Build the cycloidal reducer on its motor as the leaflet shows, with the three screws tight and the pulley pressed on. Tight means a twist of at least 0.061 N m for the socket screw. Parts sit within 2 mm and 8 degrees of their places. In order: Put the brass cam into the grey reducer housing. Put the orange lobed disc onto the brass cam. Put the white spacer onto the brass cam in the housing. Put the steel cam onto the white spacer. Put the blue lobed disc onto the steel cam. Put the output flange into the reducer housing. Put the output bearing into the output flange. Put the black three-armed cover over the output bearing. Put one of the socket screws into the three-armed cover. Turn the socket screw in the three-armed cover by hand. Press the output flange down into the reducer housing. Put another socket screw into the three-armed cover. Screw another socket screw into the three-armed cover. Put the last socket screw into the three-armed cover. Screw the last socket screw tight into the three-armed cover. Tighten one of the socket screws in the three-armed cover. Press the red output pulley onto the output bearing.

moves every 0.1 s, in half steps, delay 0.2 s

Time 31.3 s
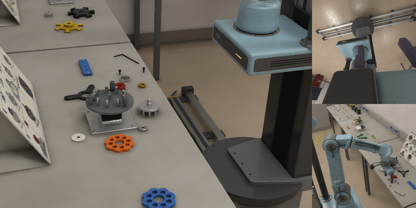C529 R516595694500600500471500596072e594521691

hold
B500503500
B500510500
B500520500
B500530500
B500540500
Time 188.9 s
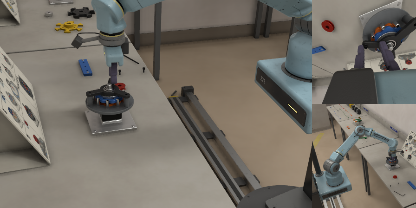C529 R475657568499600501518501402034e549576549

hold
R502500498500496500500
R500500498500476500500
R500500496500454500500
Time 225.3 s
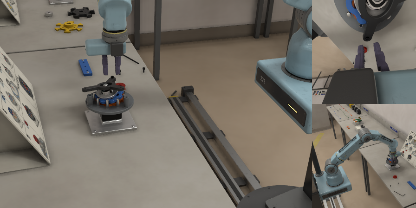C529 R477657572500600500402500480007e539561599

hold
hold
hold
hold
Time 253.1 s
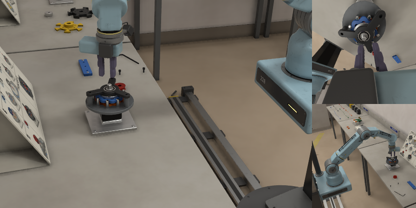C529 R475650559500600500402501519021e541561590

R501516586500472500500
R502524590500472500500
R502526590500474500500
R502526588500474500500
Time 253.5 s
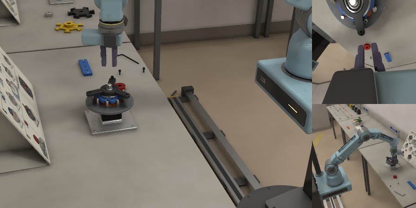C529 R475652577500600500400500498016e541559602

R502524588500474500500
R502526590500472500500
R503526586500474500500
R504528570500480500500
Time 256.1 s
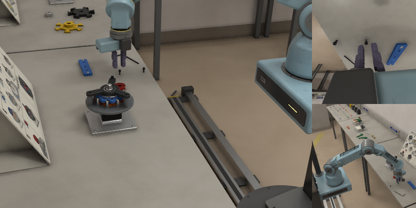C529 R477677625500600500411500455016e537570632

R502510502
R502510502
R500510502
R500510500
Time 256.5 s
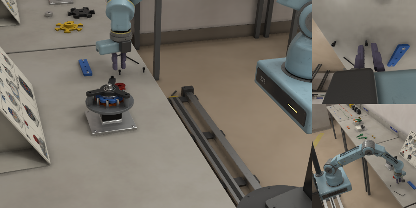C529 R477679625500600500411500455016e537572632

R500508500
hold
hold
hold
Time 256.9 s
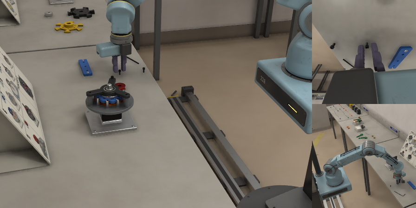C529 R478681625501600500411500455016e536573632

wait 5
R500500498500500500496
hold
R498500498
hold
hold
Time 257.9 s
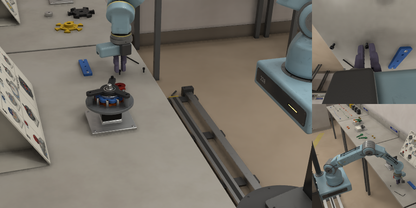C529 R478681625500600500411500455013e536573632

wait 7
R498502498
R498502498500500500497
hold
R500500500500500500495
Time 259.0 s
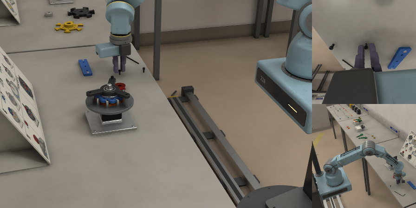C529 R477681625501600500411500455012e535573632

R500500500500500500497
hold
hold
hold
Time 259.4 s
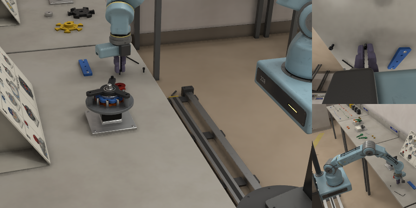C529 R477681625501600500411500455007e535573632

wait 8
R500492500
R500482498
R499468492500496500500
R497462484500494500500
R497458482500494500500
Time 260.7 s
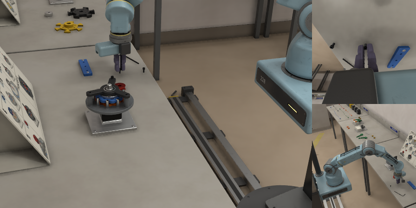C529 R477678624500600500411500455007e537571631

R495460478500492500500
R489466457500490500500
R480472435500486500500
R477474424500484500500
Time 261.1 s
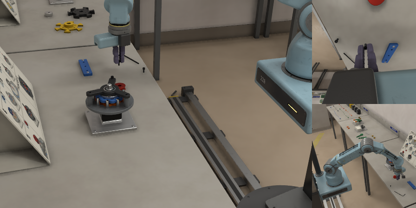C529 R476670621500600500413500451007e539567630

R477476426500484500500
R475474424500484500500
R475474424500486500500
R477472424500486500500
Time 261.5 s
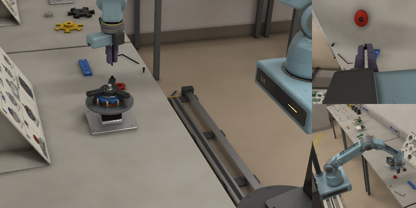C529 R471664603500600500420500440007e536567619

R477472424500484500500
R477474424500484500500
R479476425500484500500
R484480429500486500500
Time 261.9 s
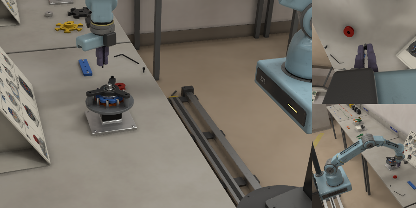C529 R466658589500600500426500432007e534568612

R490484433500488500500
R492486431500488500500
R492488431500488500500
R492488431500488500500
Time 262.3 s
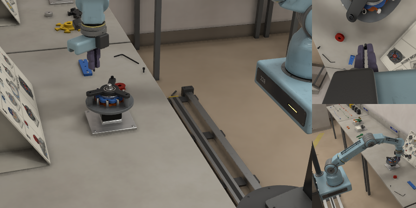C529 R462653571500600500435500424007e532572600

R494488435500488500500
R499496446500492500500
R503504458500494500500
R504508464
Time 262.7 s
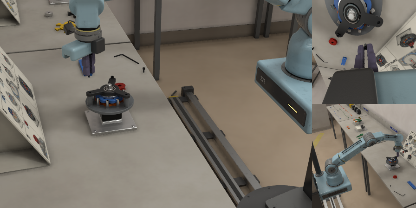C529 R461651558500600500442500419007e531576592

R506510466500496502500
R505510478
R505508490
R502508496
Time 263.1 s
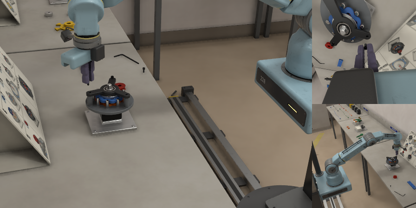C529 R462653549500600500445500417007e530578586

R502508496
hold
hold
hold
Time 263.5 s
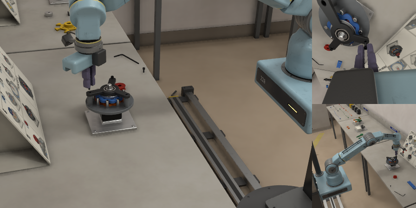C529 R462654548500600500445500417007e530578586

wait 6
R500502500
R500504500
R500504500
R500504498
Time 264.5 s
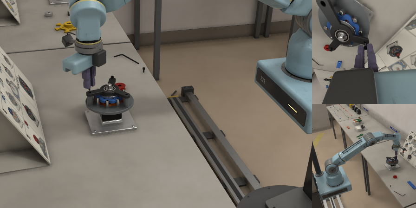C529 R462655548500600500445500417007e530578586

R500504498
R500504500
hold
R500504500
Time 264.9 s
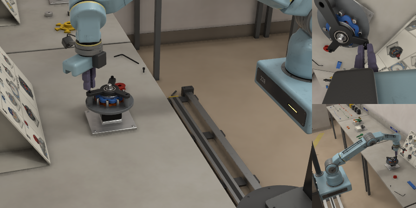C529 R462655547500600500445500417007e530579586

hold
R500504500
R500504500
R500504500
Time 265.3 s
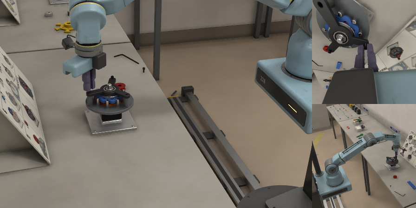C529 R462656547500600500445500417007e530579586

R500504500
R500504500
R500506500
hold
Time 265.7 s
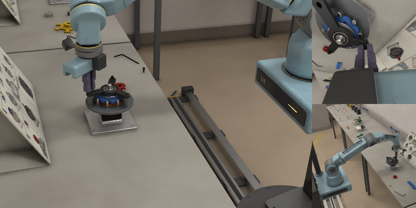C529 R462657547500600500445500417007e530580586

hold
hold
hold
hold
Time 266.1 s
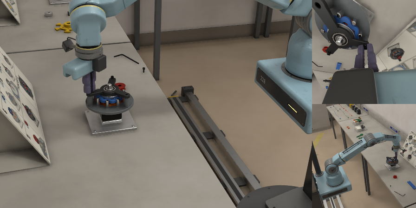C529 R462658548500600500445500417007e530580586

hold
hold
hold
hold
R498500500
hold
hold
R500500500
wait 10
R500500500500514500500
R500502500500530500500
R500502500500538500500
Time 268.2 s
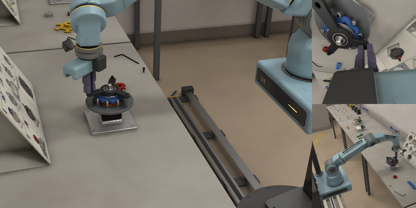C529 R462658548500600500444500417007e530580586

R500502500500536500500
R500502500500536500500
R502502500500536500500
R502500500500536500500
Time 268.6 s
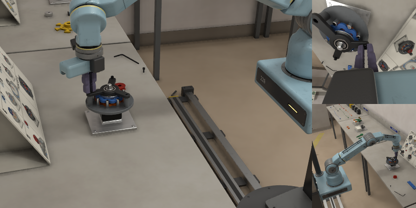C529 R462658547500600500424500435007e530579585

R502500500500538500500
R502500500500538500500
R502500500500536500500
R502500500500536500500
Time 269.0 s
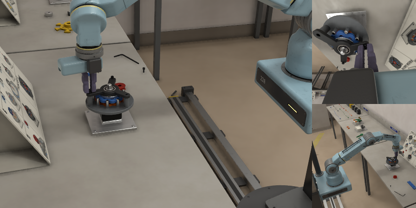C529 R463658547500600500408500460007e531579583

R502500500500534500500
R502500500500520498500
hold
hold
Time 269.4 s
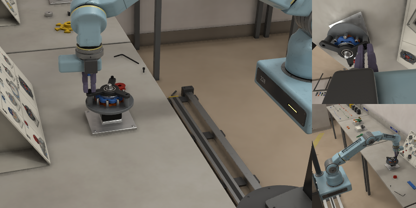C529 R463658547500600500401500484007e531578582

R502500500500500500500
hold
hold
hold
hold
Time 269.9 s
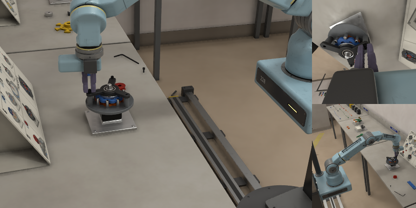C529 R463658547500600500401500485007e531578581

R502500500500530500500
R502500498500562500500
R502500498500572498500
R502500498500572498500
R502500498500574500500
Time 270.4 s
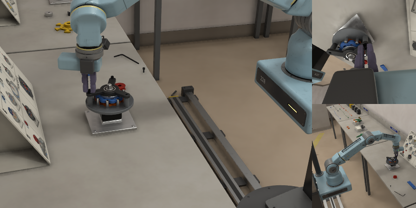C529 R463658547500600500401500515007e532578580

R500500498500572500500
R502500498500572498500
R502500498500574498500
R500500498500574498500
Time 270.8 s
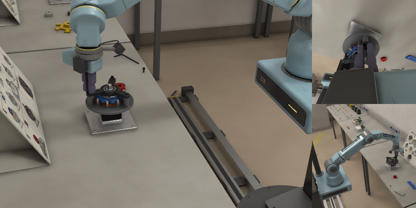C529 R463658546499600499424500565007e533578577

R500500498500572498500
R500500498500572498500
R500500498500568500500
R500500498500542500500
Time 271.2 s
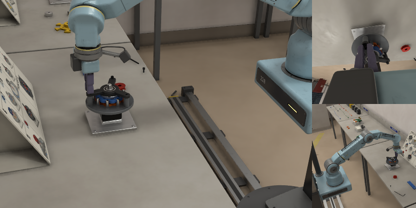C529 R462658546500600499470501595007e534578573

R502500498500514498500
hold
hold
R500500498500530500500
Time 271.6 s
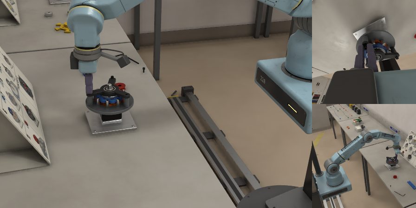C529 R462658546500600500496500600007e535578571

R500500498500562500500
R500500498500570500500
R500500498500572498500
R498500498500574498500
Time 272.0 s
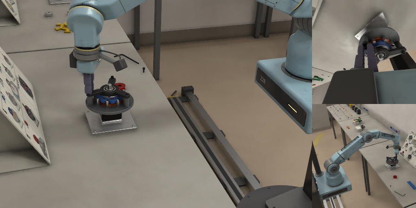C529 R462658546499600500525500597007e535579569

R498500498500572500500
R498500498498572500500
R498500498498572500500
R498500498500572500500
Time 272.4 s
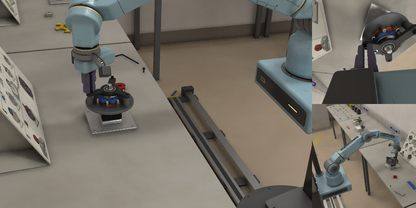C529 R461658546500600500573500569007e536580565

R498500500500572500500
R500500500498572500500
R500500500498572500500
R500500500500572500500
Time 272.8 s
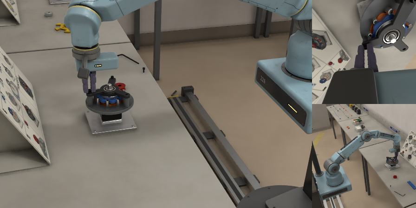C529 R461658547500600500599500513007e537582561

R500500500500568500500
R500500498500542502500
hold
hold
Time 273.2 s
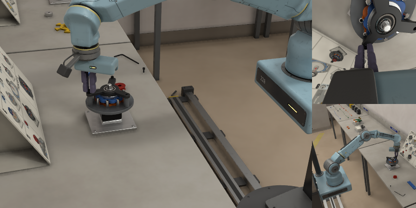C529 R461658547500600501594500467007e538583558

R498500498
hold
R498500498498498500500
hold
hold
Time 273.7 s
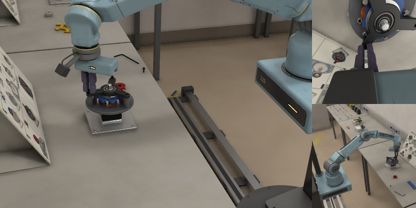C529 R461658547500600501594501466007e538583558

hold
R498500498500530500500
R500500500500560500500
R500500500500572500500
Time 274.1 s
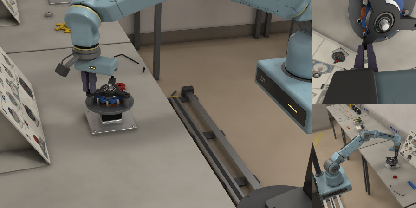C529 R461658547500600500594500466007e538583558

R500500500498574502500
R500500500500574502500
R500500500500566500500
R500500500500542500500
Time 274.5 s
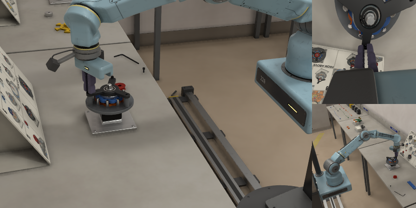C529 R461658547500600500566500425007e539584555

hold
hold
R498500500500498500507
hold
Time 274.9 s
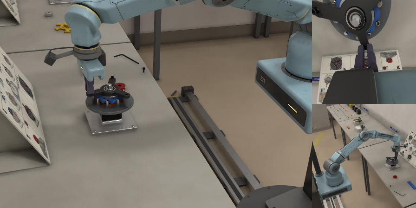C529 R461658548500600500538500407007e540586553

hold
hold
hold
hold
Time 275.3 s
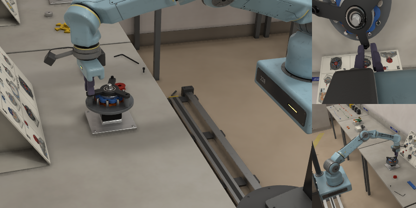C529 R461658548500600500538500408014e540586553

R498498502500494500500
R498498502500470500500
R496500500500442500500
R496500498498428500500
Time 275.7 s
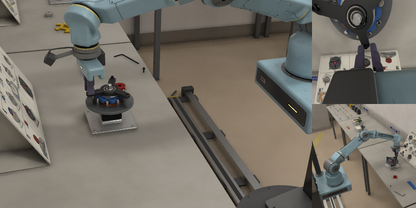C529 R461658548500600501543500410014e540586553

R496500498498426500500
R498500498500428500500
R498500498500428500500
R500500496500428500500
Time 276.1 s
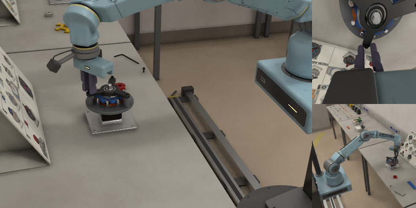C529 R460658547500600500583500444014e538584557

R500500496500428500500
R500500494500428500500
R500500496500428500500
R500500496500428500500
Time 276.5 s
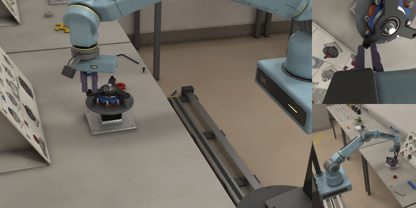C529 R460658546500600500600500497014e537583560

R500500496500426500500
R502500496500428500500
R502500498500428500500
R504500496500428500500
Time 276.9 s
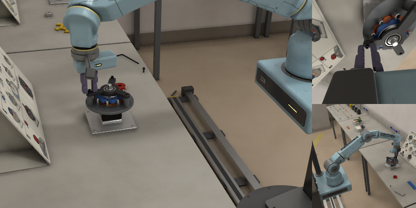C529 R461658545500600500586500550014e536582563

R504500496500428500500
R506500498500428500500
R504500498500428500500
R504500498500428500500
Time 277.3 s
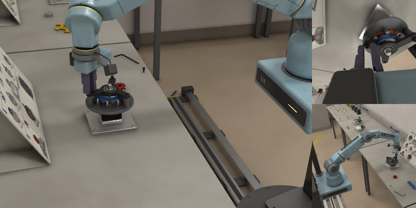C529 R461658545500600500547500588014e535580566

R504498498500428500500
R504500500500428500500
R504500502500428500500
R506500500500428500500
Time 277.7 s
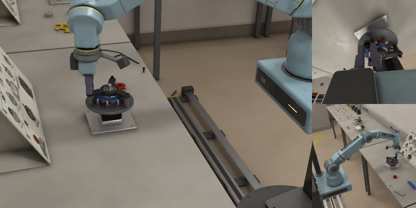C529 R462658545500600500486500599014e535579571

R504500502500428500500
R504500502500428500500
R502500502500428500500
R502500504500426500500
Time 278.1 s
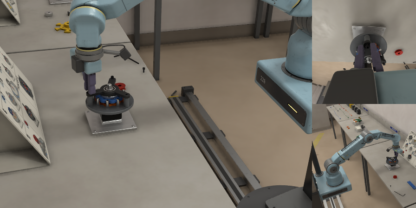C529 R463658545500600500436500577014e534578574

R502500504500426500500
R502500506500428500500
R502500504500428500500
R500500504498428500500
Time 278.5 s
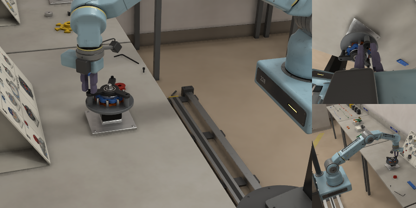C529 R464658546500600500405500531014e533577578

R500500504498428500500
R500500506500426500500
R500500504500428500500
R498500504500428500500
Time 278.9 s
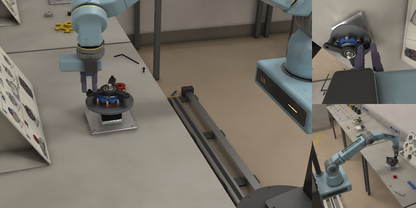C529 R464658547500600500401500483014e532577581

R496500506500428500500
R496500504500426500500
R496500502500432500500
R496500500498458500500
